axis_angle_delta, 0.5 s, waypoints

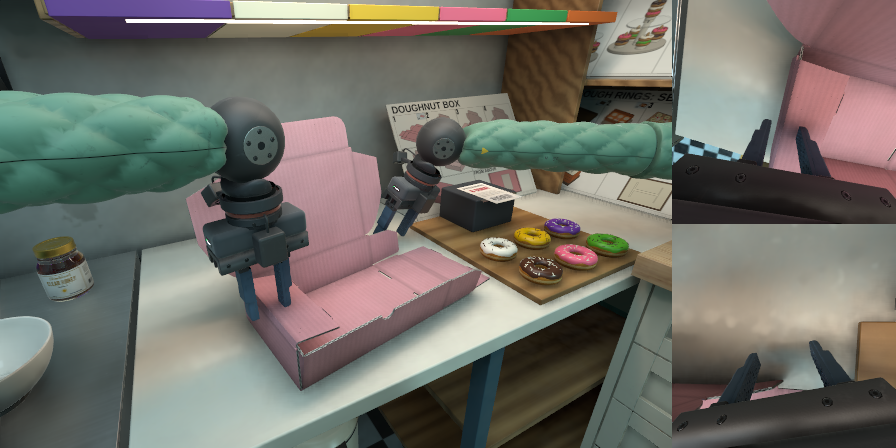R 769 -280 31, 32 27 -91, 13 -96 -24, 66. L 619 54 80, 0 -1 -100, 5 -100 1, 34. Base. Camera 246 170 354, 78 -47 -40, -53 -85 -4

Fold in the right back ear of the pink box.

right position: -1.0 -0.2 0.3; rotation: 0.00 0.30 -0.95 0.1
left position: 0.0 0.1 -0.7; rotation: 0.98 0.19 -0.08 0.5; gripper: 3.4
base: 0.0 0.0 0.0
